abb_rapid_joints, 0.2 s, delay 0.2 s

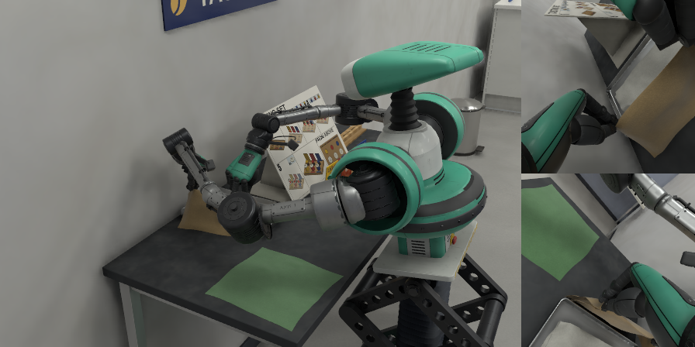R joints 94 29 -82 101 90 -58 -21, 474 63 939, 14 -1 -99, 3 100 -1, 0, tips 11 41 126, 22 48 125, 3 51 126, -10 43 56, -22 42 51. L joints 78 22 -51 66 81 -74 -66, 657 58 938, 34 -1 -94, 3 100 0, 0, tips 17 -45 124, 26 -51 126, 6 -43 123, -10 -43 56, -22 -41 51. Torso joints 211. Base. Camera -283 1263 1676, 46 -78 -42, -87 -49 -3
T_ROB_R: MoveAbsJ [93.8,29.5,-82.4,101.3,90.5,-58.5,-21.0], vmax, fine, tool0;
T_ROB_R: g_MoveTo 0.0;
T_ROB_R: Set_thumb [10.6,40.5,125.6];
T_ROB_R: Set_index [21.5,48.2,124.9];
T_ROB_R: Set_middle [2.5,51.0,126.5];
T_ROB_R: Set_ring [-9.8,42.8,55.6];
T_ROB_R: Set_little [-21.8,41.5,50.9];
T_ROB_L: MoveAbsJ [78.1,21.9,-50.7,65.7,81.3,-73.5,-66.5], vmax, fine, tool0;
T_ROB_L: g_MoveTo 0.0;
T_ROB_L: Set_thumb [16.6,-45.3,124.2];
T_ROB_L: Set_index [25.5,-51.4,126.0];
T_ROB_L: Set_middle [6.2,-43.4,123.4];
T_ROB_L: Set_ring [-10.1,-43.5,55.8];
T_ROB_L: Set_little [-21.8,-41.4,51.0];
Set_torso [211.4];
Set_base [0.0,0.0,0.0];

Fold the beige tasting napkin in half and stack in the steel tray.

T_ROB_R: MoveAbsJ [91.7,36.8,-81.5,106.1,91.2,-57.8,-24.2], vmax, fine, tool0;
T_ROB_R: Set_thumb [17.1,69.4,114.6];
T_ROB_R: Set_index [20.3,36.6,120.5];
T_ROB_R: Set_middle [4.6,37.9,118.8];
T_ROB_R: Set_ring [-9.9,43.0,55.3];
T_ROB_R: Set_little [-21.4,41.4,51.2];
T_ROB_L: MoveAbsJ [78.9,18.6,-54.4,65.1,79.9,-70.3,-63.6], vmax, fine, tool0;
T_ROB_L: Set_thumb [16.3,-54.3,120.8];
T_ROB_L: Set_index [21.8,-42.4,122.6];
T_ROB_L: Set_middle [5.7,-41.0,122.6];
T_ROB_L: Set_ring [-10.2,-43.7,55.5];
T_ROB_L: Set_little [-21.4,-41.4,51.1];
Set_base [0.1,0.0,0.0];
